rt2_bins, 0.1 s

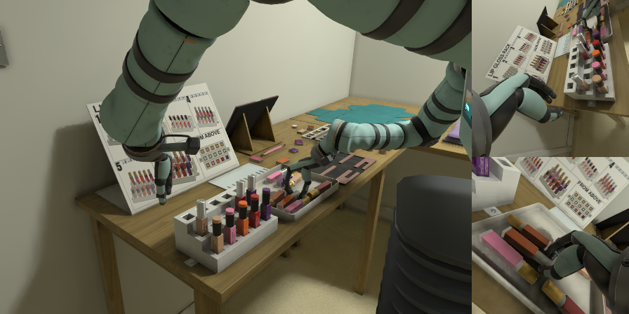R 416 -198 18, 3 16 -99, 97 -23 0, 21, tips 13 22 105, 18 56 105, 3 56 105. L 567 193 173, 0 0 -100, -46 89 0, 21, tips 13 -22 104, 18 -56 105, 4 -56 105. Base. Camera 224 652 466, 37 -85 -37, -92 -40 0

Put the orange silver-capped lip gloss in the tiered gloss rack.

0 128 128 128 128 128 128 187 128 128 128 128 128 128 128 128 128 128 128 128 128 128 128 187 128 128 128 128 128 128 128 128 128 128 128 128
